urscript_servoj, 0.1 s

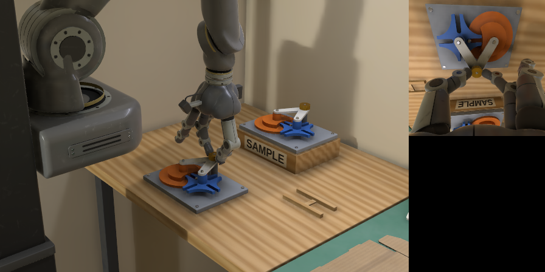R joints 11 35 20 132 -31 18 -61, 446 75 74, 1 8 -100, 4 100 8, 20, tips 0 -23 175, 30 102 174, 0 21 177, -30 99 175. Torso joints 831. Base. Camera -360 -906 674, 57 72 -41, 78 -62 -1
servoj([0.1885, 0.6133, 0.3495, 2.2952, -0.5358, 0.3122, -1.0653])
rq_move(221)
set_thumb([0.000, -0.023, 0.175])
set_index([0.030, 0.102, 0.174])
set_middle([0.000, 0.021, 0.177])
set_ring([-0.030, 0.099, 0.175])
set_torso([0.831])
set_base([0.000, 0.000, 0.0000])

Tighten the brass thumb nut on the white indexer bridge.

servoj([0.1890, 0.6107, 0.3501, 2.2978, -0.5311, 0.3129, -1.0609])
rq_move(245)
set_thumb([0.000, -0.017, 0.173])
set_index([0.030, 0.104, 0.173])
set_middle([0.000, 0.012, 0.174])
